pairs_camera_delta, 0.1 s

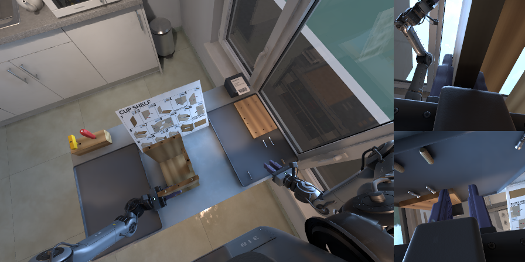R 376 176 884, -36 -38 85, -90 36 -22, 26. L -90 270 789, 92 -39 12, -40 -86 30, 20. Base. Camera 960, 0 -33 -94

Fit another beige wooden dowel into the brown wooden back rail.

R: position x=+28 y=+13 z=+2 rotation rx=+4.0 ry=+3.3 rz=-0.1 | L: position x=+0 y=-1 z=-1 rotation rx=-0.2 ry=-0.1 rz=+0.1 grip=-20 | base forward=+0 left=+0 turn_left=+0.0
